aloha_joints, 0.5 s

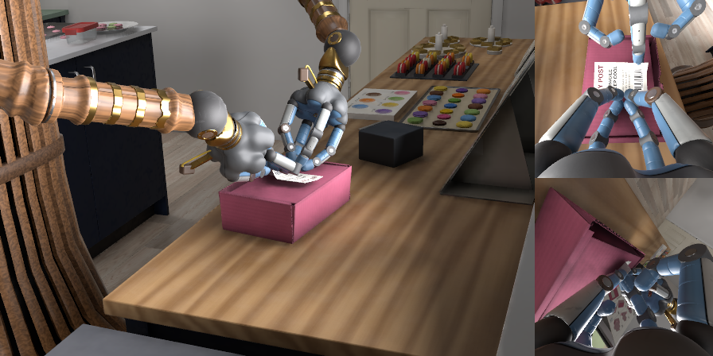R joints 53 70 -114 103 113 -33 -54, 607 -13 915, 2 81 -58, 19 57 80, 0, tips 0 -6 182, 34 0 132, -1 4 175, -34 0 133. L joints 45 81 -118 91 132 -42 53, 650 69 901, -12 -70 -70, -78 -38 50, 8, tips 0 14 179, 14 0 179, 0 -14 179, -14 0 179. Torso joints 414. Base. Camera 1202 -1338 1411, -38 86 -34, 92 39 -5
[0.779, 1.408, -2.057, 1.580, 2.296, -0.736, 0.916, 0.04, 0.000, 0.014, 0.179, 0.014, 0.000, 0.179, 0.000, -0.014, 0.179, -0.014, 0.000, 0.179, 0.933, 1.216, -1.984, 1.793, 1.978, -0.582, -0.938, 0.00, 0.000, -0.006, 0.182, 0.034, 0.000, 0.132, -0.001, 0.004, 0.175, -0.034, 0.000, 0.133, 0.414, 0.000, 0.000, 0.000]

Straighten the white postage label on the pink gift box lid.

[0.778, 1.407, -2.058, 1.579, 2.296, -0.737, 0.917, 0.06, 0.000, 0.014, 0.179, 0.014, 0.000, 0.179, -0.002, -0.018, 0.181, -0.014, 0.000, 0.179, 0.951, 1.199, -1.988, 1.804, 1.952, -0.571, -0.979, 0.00, 0.000, 0.000, 0.179, 0.034, 0.000, 0.132, 0.000, -0.005, 0.169, -0.034, 0.000, 0.133, 0.414, 0.000, 0.000, 0.000]
